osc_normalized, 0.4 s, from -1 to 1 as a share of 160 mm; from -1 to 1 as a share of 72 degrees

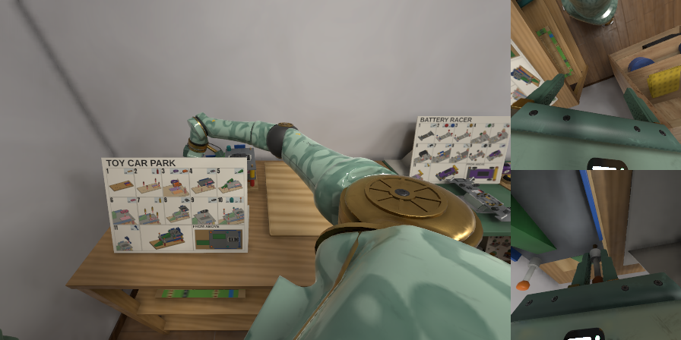R 659 -354 106, 26 20 -94, -62 79 -1, 19. L 387 138 263, -1 -1 -100, -1 100 -1, 110. Base. Head -54 39. Camera 142 -70 543, 46 -63 -62, -81 -59 0

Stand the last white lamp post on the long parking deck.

[0.006, -0.001, -0.039, 0.000, 0.000, 0.000, 1.00, 0.000, 0.000, 0.000, 0.000, 0.000, 0.000, -1.00, 0.000, 0.000, 0.000, 0.000, 0.000]
